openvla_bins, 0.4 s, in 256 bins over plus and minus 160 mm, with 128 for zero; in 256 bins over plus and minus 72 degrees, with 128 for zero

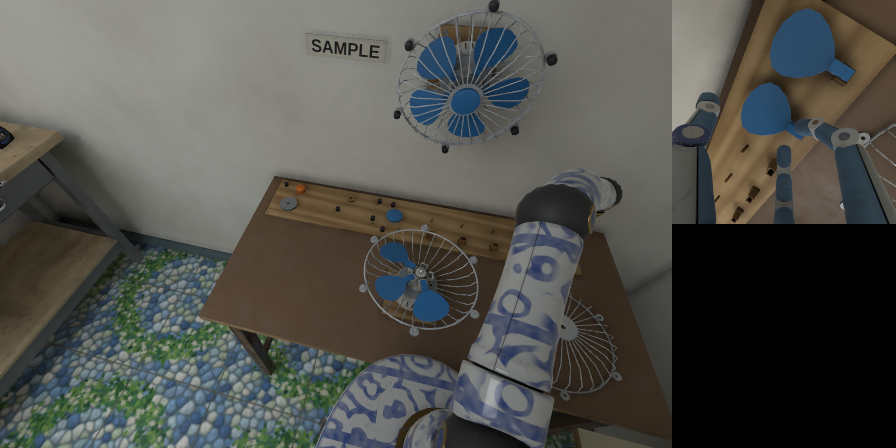R 576 41 889, 5 42 91, -23 89 -40, 71, tips 0 -85 146, 20 12 147, -20 11 146. Base. Camera 1548, 0 -62 -78

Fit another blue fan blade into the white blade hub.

130 131 133 128 128 128 128 128 128 128 128 128 128 128 128 128 128 128 128
